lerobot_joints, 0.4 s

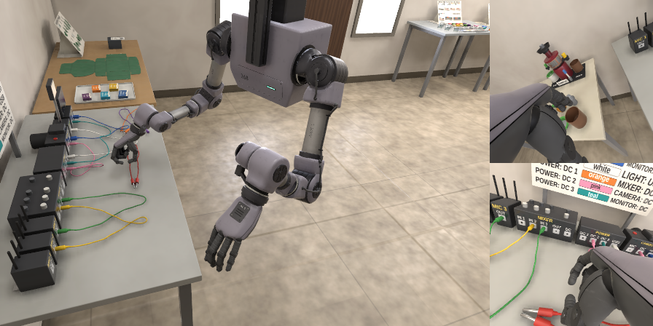R joints -18 26 113 9 -57 61, 411 -389 76, 17 30 -94, 78 -62 -6, 6, tips 16 31 109, 22 61 110, 5 43 74, -11 40 66, -27 38 59. L joints 19 13 118 12 -99 6, 521 321 262, 0 0 -100, -100 0 0, 96, tips 15 12 123, 26 -106 124, 5 -106 125, -16 -106 122, -40 -102 103. Torso joints 587. Base. Camera 922 706 897, -62 -54 -57, -69 72 6
{"right_j1.pos": -18.4, "right_j2.pos": 26.2, "right_j3.pos": 113.0, "right_j4.pos": 8.5, "right_j5.pos": -57.3, "right_j6.pos": 60.5, "right_grip.pos": 6, "right_thumb_x.pos": 15.6, "right_thumb_y.pos": 31.3, "right_thumb_z.pos": 108.6, "right_index_x.pos": 22.2, "right_index_y.pos": 61.4, "right_index_z.pos": 109.7, "right_middle_x.pos": 5.0, "right_middle_y.pos": 43.1, "right_middle_z.pos": 74.0, "right_ring_x.pos": -11.3, "right_ring_y.pos": 40.3, "right_ring_z.pos": 66.3, "right_little_x.pos": -27.1, "right_little_y.pos": 37.8, "right_little_z.pos": 59.1, "left_j1.pos": 18.9, "left_j2.pos": 12.9, "left_j3.pos": 117.7, "left_j4.pos": 12.3, "left_j5.pos": -99.2, "left_j6.pos": 6.0, "left_grip.pos": 100, "left_thumb_x.pos": 15.1, "left_thumb_y.pos": 12.0, "left_thumb_z.pos": 123.1, "left_index_x.pos": 25.9, "left_index_y.pos": -105.5, "left_index_z.pos": 124.4, "left_middle_x.pos": 5.0, "left_middle_y.pos": -106.3, "left_middle_z.pos": 125.3, "left_ring_x.pos": -16.1, "left_ring_y.pos": -106.3, "left_ring_z.pos": 121.7, "left_little_x.pos": -39.7, "left_little_y.pos": -102.1, "left_little_z.pos": 103.1, "t1.pos": 587.4, "forward.pos": 0.0, "left.pos": 0.0, "turn_left.pos": 0.0}

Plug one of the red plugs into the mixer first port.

{"right_j1.pos": -18.4, "right_j2.pos": 26.0, "right_j3.pos": 113.0, "right_j4.pos": 8.3, "right_j5.pos": -57.5, "right_j6.pos": 60.4, "right_grip.pos": 6, "right_thumb_x.pos": 15.8, "right_thumb_y.pos": 31.2, "right_thumb_z.pos": 108.6, "right_index_x.pos": 22.0, "right_index_y.pos": 61.0, "right_index_z.pos": 109.7, "right_middle_x.pos": 5.0, "right_middle_y.pos": 43.1, "right_middle_z.pos": 73.2, "right_ring_x.pos": -11.3, "right_ring_y.pos": 40.3, "right_ring_z.pos": 66.4, "right_little_x.pos": -27.1, "right_little_y.pos": 37.8, "right_little_z.pos": 59.1, "left_j1.pos": 18.8, "left_j2.pos": 13.2, "left_j3.pos": 117.9, "left_j4.pos": 12.7, "left_j5.pos": -99.0, "left_j6.pos": 6.2, "left_grip.pos": 100, "left_thumb_x.pos": 15.0, "left_thumb_y.pos": 12.0, "left_thumb_z.pos": 123.1, "left_index_x.pos": 25.9, "left_index_y.pos": -105.4, "left_index_z.pos": 124.4, "left_middle_x.pos": 5.0, "left_middle_y.pos": -106.2, "left_middle_z.pos": 125.3, "left_ring_x.pos": -16.1, "left_ring_y.pos": -106.3, "left_ring_z.pos": 121.7, "left_little_x.pos": -39.7, "left_little_y.pos": -102.0, "left_little_z.pos": 103.2, "t1.pos": 587.4, "forward.pos": -5.1, "left.pos": 3.0, "turn_left.pos": -1.6}
